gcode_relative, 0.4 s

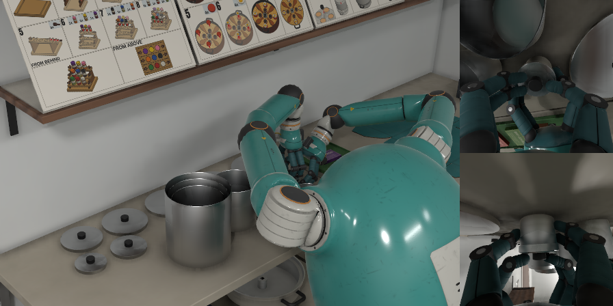R 483 -216 28, 0 77 -64, -100 0 0, 51, tips 0 -32 145, 12 34 147, -12 36 146. L 481 -206 55, -7 2 -100, 94 -34 -7, 26, tips 0 22 130, 12 -21 131, -12 -21 130. Base. Camera -751 1185 1110, 64 -60 -47, -68 -73 1

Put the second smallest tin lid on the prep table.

T1 G91 G1 X0.0 Y0.0 Z0.0 A0.0 B0.0 C0.0 S36.2
T2 G91 G1 X0.0 Y0.0 Z0.0 A0.0 B0.0 C0.0 S13.3
T2 M100 (thumb) 0.0 -5.6 -0.4
T2 M100 (index) 0.0 7.9 0.8
T2 M100 (middle) 0.0 8.0 0.1
